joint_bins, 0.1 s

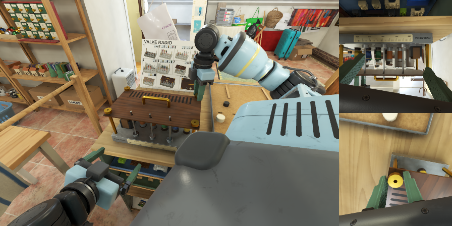R joints -1 80 49 112 90 -112 -31, 348 -535 1007, 1 0 -100, -73 68 0, 30. L joints 108 14 -98 117 -155 40 -130, 411 -170 954, 33 -83 -45, 94 26 20, 110. Torso joints 405. Base. Head -55 40. Camera 163 -70 1320, 44 -63 -64, -82 -57 0

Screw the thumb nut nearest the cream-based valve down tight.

128 128 128 128 128 128 128 63 128 128 128 128 128 128 128 255 128 128 128 128 128 128
